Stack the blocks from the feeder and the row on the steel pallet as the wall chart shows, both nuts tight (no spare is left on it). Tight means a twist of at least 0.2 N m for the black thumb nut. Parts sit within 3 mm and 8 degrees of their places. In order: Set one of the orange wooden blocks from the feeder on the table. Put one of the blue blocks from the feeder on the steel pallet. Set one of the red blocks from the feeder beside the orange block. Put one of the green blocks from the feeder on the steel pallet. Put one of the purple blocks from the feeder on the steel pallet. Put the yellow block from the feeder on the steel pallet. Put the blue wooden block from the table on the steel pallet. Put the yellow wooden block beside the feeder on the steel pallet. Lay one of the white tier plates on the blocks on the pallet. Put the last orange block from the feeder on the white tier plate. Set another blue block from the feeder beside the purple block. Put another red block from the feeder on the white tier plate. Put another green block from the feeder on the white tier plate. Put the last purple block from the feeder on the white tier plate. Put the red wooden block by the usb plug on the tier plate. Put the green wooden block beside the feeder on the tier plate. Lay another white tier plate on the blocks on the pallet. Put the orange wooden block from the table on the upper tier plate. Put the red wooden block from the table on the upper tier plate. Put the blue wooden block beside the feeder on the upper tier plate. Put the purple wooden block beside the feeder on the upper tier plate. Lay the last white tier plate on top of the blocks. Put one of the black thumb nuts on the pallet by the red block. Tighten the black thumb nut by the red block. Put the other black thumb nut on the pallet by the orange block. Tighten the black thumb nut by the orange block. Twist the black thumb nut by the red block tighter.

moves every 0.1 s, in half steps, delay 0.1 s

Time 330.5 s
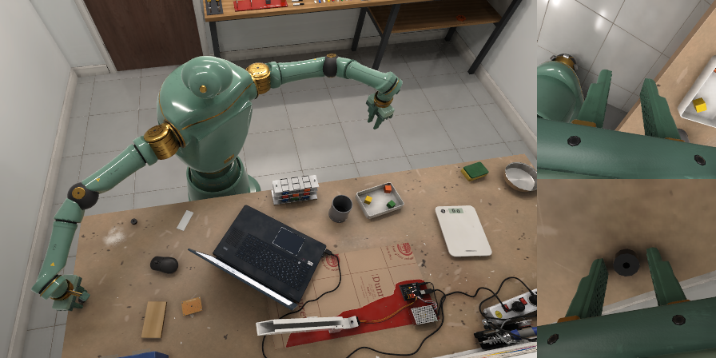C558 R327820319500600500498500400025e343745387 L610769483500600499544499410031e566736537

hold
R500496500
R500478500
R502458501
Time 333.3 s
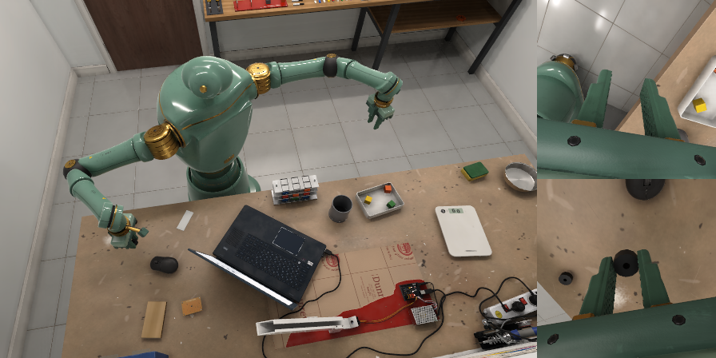C558 R378790364499600499498499400023e328751414 L610769483500600499544499410031e566735537

R556496550e506506483
R541496538e505504485
R522498522e505504489
hold
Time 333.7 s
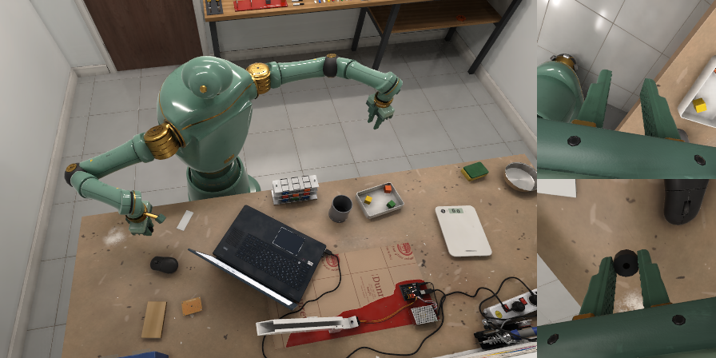C558 R389789374500600500498500400023e330752411 L610769483500600499544499410031e566736537

hold
hold
hold
B502508493
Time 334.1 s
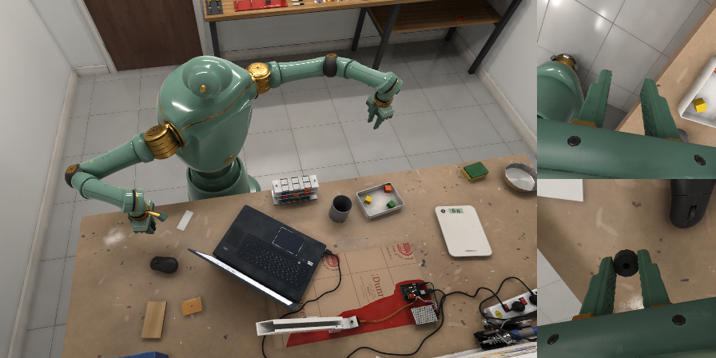C558 R390789375500600500498500400023e330753411 L610769483500600499544499410031e566736537

B506522479
B510536465
B513547455
B515553449
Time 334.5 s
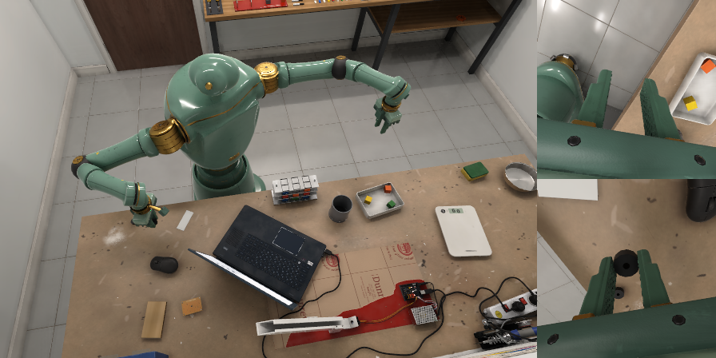C558 R391789383500600500491500400023e333753420 L618769475500600499537499407031e576736533

B516553447
B515550450
B512541460
B508528473
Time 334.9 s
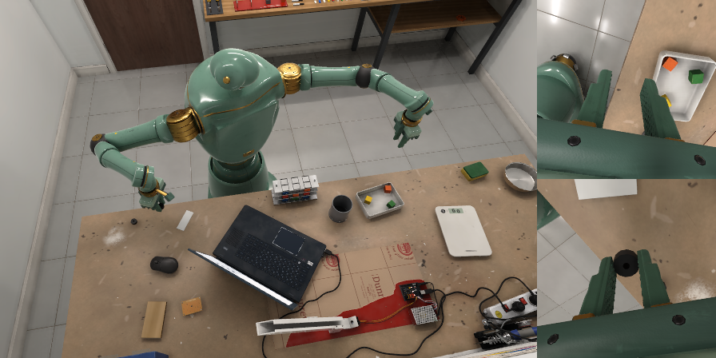C558 R395789399500600500476500403023e342753445 L633769457500600499523499403031e599736520

B503514487
B501511490
B500519482
B500532469
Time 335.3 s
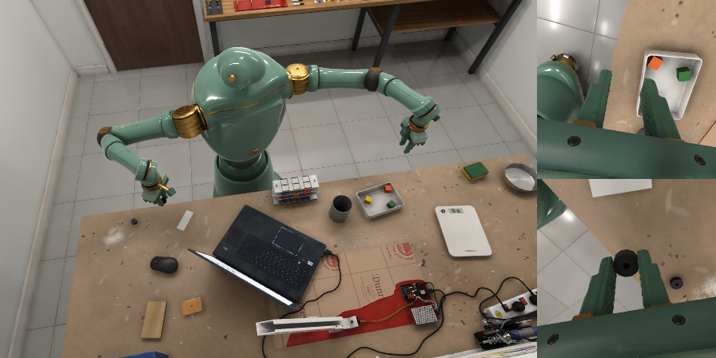C558 R396789405501600500472500404023e347753454 L636768450500600499519499402031e608736515

B501542460
B501549453
B501551450
B502550451
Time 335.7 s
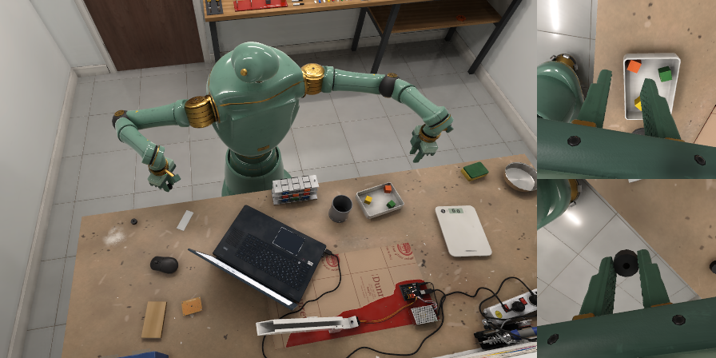C558 R400789422500600500460500408023e356753475 L644769438500600499506499400031e622736506

B501545457
B500535467
B500522479
hold
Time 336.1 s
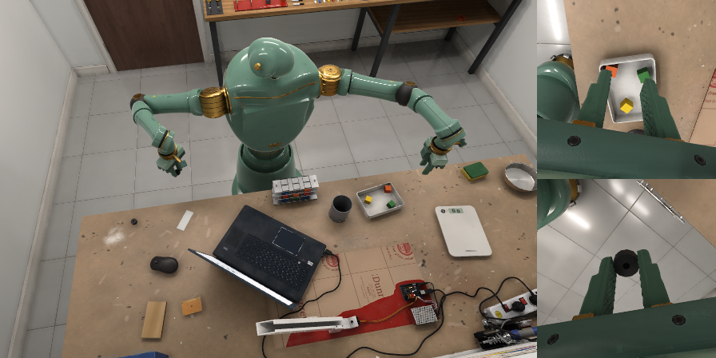C558 R405789438500600500450500413023e368753497 L649769426499600499495499400031e636736494

hold
hold
hold
hold
